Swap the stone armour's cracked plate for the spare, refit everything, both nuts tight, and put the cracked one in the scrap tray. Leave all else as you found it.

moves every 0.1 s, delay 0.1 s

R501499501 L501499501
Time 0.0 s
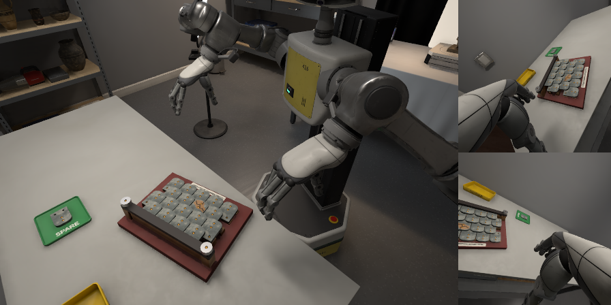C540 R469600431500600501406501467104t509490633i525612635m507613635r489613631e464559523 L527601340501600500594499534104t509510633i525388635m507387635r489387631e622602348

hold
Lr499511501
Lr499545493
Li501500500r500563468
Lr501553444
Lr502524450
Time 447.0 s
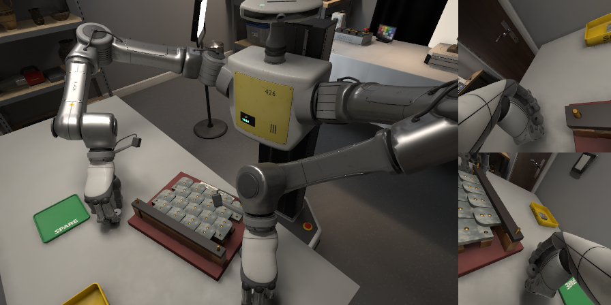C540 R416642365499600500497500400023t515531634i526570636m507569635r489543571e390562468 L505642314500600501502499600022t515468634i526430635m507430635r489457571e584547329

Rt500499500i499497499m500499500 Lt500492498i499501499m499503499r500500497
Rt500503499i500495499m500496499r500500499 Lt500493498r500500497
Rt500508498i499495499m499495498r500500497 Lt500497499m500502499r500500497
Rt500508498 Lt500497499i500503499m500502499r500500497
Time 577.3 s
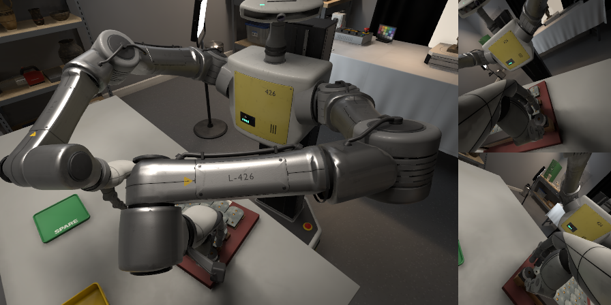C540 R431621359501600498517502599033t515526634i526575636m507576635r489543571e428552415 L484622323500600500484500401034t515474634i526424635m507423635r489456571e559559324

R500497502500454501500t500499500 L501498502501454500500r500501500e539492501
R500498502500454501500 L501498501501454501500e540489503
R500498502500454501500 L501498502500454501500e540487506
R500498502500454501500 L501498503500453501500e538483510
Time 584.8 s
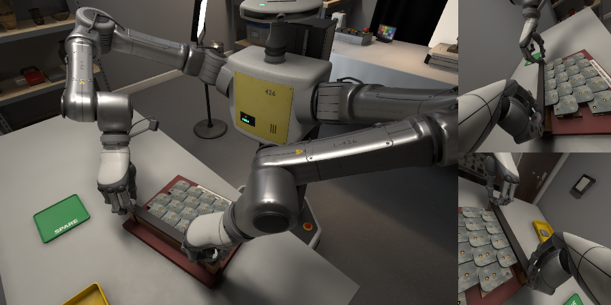C540 R433625359499600501497501400020t516533635i526568636m507569636r489543571e397549460 L485625324501600501599500485020t515468634i526432636m507432635r489457572e592548330

Rt500506498i499496498m500497498r500501499 Lt500501500i500501500m501500500
Rt501512496i498494497m499495497r500500497 Lt500495499i499503499m500501499r500500499
Rt501514495i498492497m499493497r500500497 L501499501t501489497i499506498m500504498r500500497
Rt501513496r500500497 Lt501489497i499505498
Rt501513496i499491498m500493498r500500497 Lt501490497i499507498m500505498r500500497
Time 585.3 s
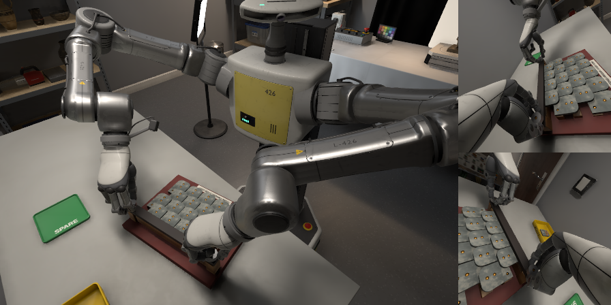C540 R433626359499600501497501400017t516535633i526568635m506569635r489543568e397549460 L485625324501600501599500485018t516467634i526432636m507432635r489457569e593548331

R500499501t501513496r500500497 Lt501490497r500500497
Rt500513496r500500497 Lt500491497r500500497
Rt500513496r500501497 Lt500491497r500500497
Rt500513496r500501497 Lt500490498r500499497
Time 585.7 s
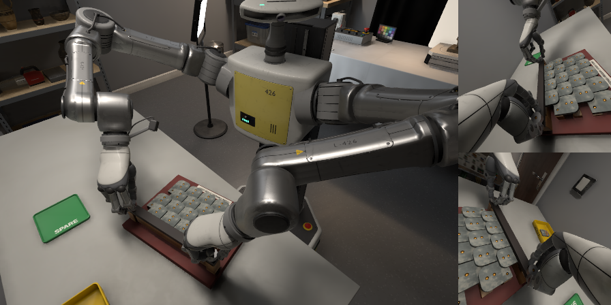C540 R433626359499600501497501400017t516535634i526567635m506568635r489544564e397549460 L485625324501600501599500485018t516467633i526432636m507432635r489457565e593548330

R500499502500502500500t500513496m500494498r500501497 Lt500490498r500499497
R500499502500511500500t500513496
R501500502500521500500t500513496r500501498e516478487 Lt501490497r500499498
R501499501500527501500t500513496r500502499 Lt501490497r500499498
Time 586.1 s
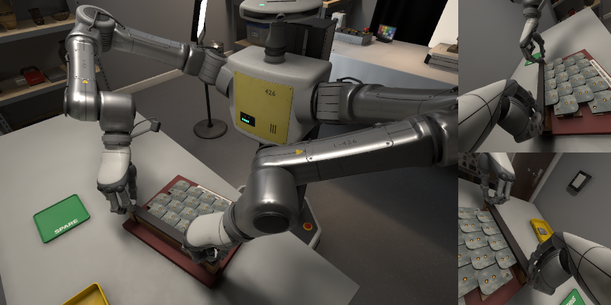C540 R433626359499600501483500401017t516535634i527567636m507568635r489545561e400545459 L485625324501600501599499485018t516467634i526433636m507432635r489456562e593548331

R500499501500529501500t500513496 Lt501490497
R500499501500529501500t500514496 Lt501490497r500499499
R501499501500529500500t500514496m500495498 Lt501488497i499508498m499506498r500498499
R502499501500529500500t500514496 Lt500490498i499507498m499505499
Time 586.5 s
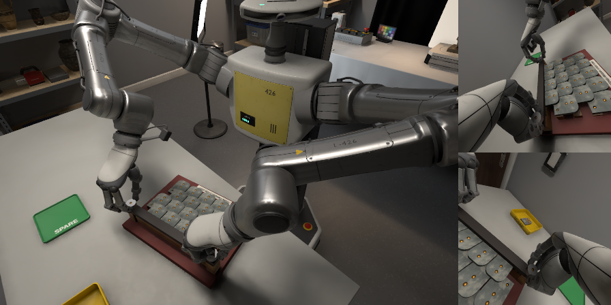C540 R432626359500600501445500416018t516534634i527567636m507568635r489547561e408537451 L485625324501600501599499485018t516467634i526433636m507433635r489454560e592548330

R501499501500529501500t500514496 Lt500490498
R501500502500529501500t500514496i498493498e522492474 Lt500491498
R500500502501529501500t500513496i498494498m499492497e522494474 Lt501489497i499508498m500505498
R500499502501528500500t500513496e520497475 Lt501487496i498509497m500506497
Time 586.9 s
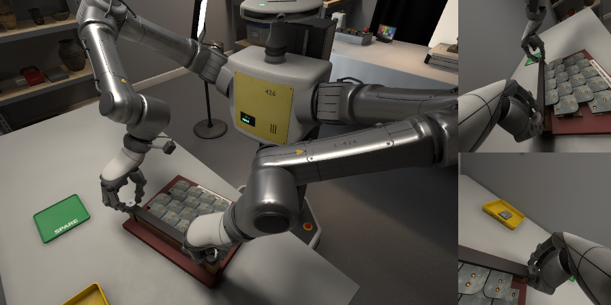C540 R433626358500600500416500445016t516535634i527566635m507569635r489547561e416534442 L485625324500600501599500485018t516466634i526432636m506433635r489453560e593548331

R500499502500528500500t500513496 Lt501486495m500507497
R500499503500529501500t500513496 Lt501486496i498510497
R499500503501529501500t500513496 Lt501486496
R499500502501529500500t501513496i498493498 Lt501490497i499507498m500505498
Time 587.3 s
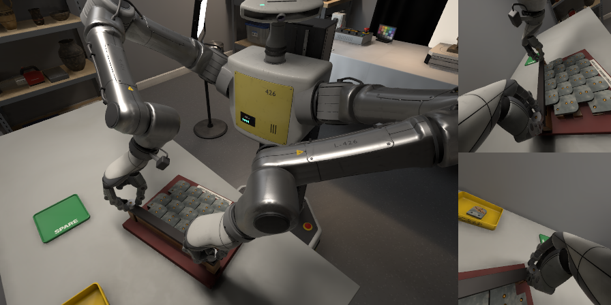C540 R432626358500600500402500482014t516536633i526565635m506567635r489547561e423534433 L485625324500600501599500485014t516464633i526433635m506434634r489453560e592548330

R499500502500529500500t501513496 Lt501489497i499509498m500506498
R500500502500528500500t501514496 Lt501488496i498509497
R500500502500527500500t501514496 Lt500490497i499508498m500505498
R501500502500518500500t501514496 Lt501488496i498508497m500506498
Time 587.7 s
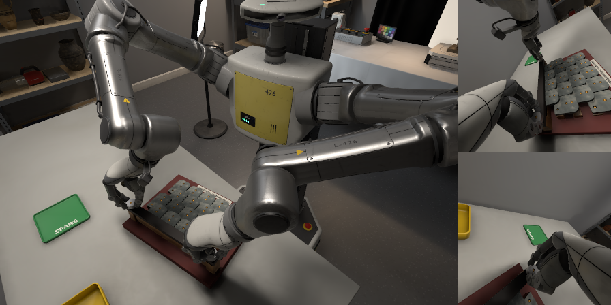C540 R432626358500600500403500522014t516536634i526565635m506567635r489547561e428537425 L485625324501600501599500485014t516464633i526433636m507434635r489453560e592548331

R500500502t501513496 Lt501487496i499509497
Rt501513496 Lt501490497i499508498m500505498
Rt501513496 Lt500491497i499507498m499504498
R500500502500501499500t501513496 Lt501489497i498508498m499505498
R500500502500511499500t501513496 Lt501487496i498509497m499506497
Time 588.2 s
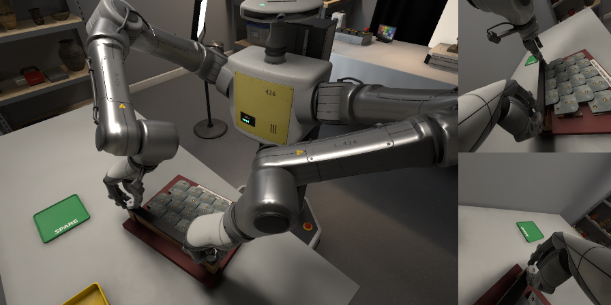C540 R432626358500600500404500529014t516536634i526565635m506568635r489547561e429538424 L485625324500600501599500485014t516464633i526433636m507434635r489453560e593548331

R500500502500522500500t501513496e508509486 Lt501487496
R501500502500528500500t501513496 Lt501487496
R501500502500529500500t501514495 Lt501487496
R500500502500529499500t500513496i499493498m500493498 Lt500490497m500504499
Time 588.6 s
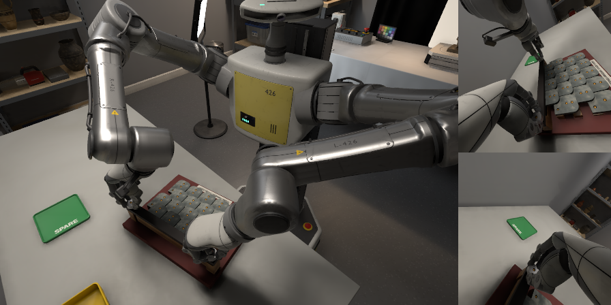C540 R432626358500600500417500556011t517538633i526564635m506567634r489547561e431542419 L486625323501600501599500485011t517462633i526434635m506436634r489453560e593548331

R500500502500529499500t500511497i499494498 Lt500495499i499507498m501502500
R500500502500529499500t500510497 Lt500494498
R501500502500529500500t500511497i499497499m500491497 Lt500494498
R501500502499529500500t500511496 Lt500493498
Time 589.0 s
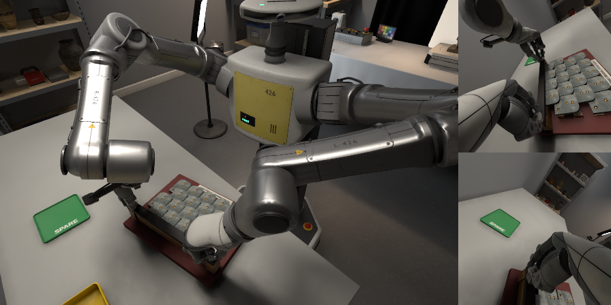C540 R431626359501600500447500585009t517539633i526561634m507568635r489547561e431548415 L485625324501600501599499485011t516463633i526435635m507437634r489453560e593548331

R501500501499529500500t500511496 Lt500493498
R500501501499529499500t499509497i499497499m500492497 Lt500492498
R501501501499529499500t499508498i499498500e495516495 Lt500493498
R502501501499530499500t499507498i499499500e494515497 Lt500493498
